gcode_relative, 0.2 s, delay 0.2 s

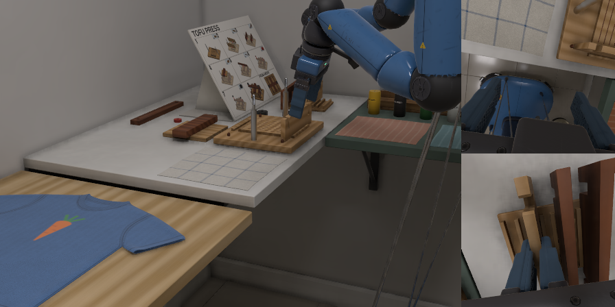R 542 -485 58, 0 -1 -100, 100 9 0, 11. L 372 51 154, 26 -15 -96, 2 -99 16, 94. Base. Camera -119 1388 506, 43 -85 -32, -89 -45 -1

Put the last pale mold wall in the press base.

T1 G91 G1 X3.7 Y13.1 Z28.4 A0.0 B0.0 C0.0 S0.2
